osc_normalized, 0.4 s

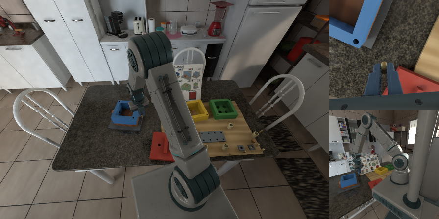R 527 98 169, 0 0 -100, 11 -99 0, 8. Base. Camera -4 125 838, 60 -21 -77, -33 -95 0

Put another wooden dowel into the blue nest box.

[0.165, 0.281, -0.014, -0.004, 0.005, -0.015, 0.99, 0.000, 0.000, 0.000]
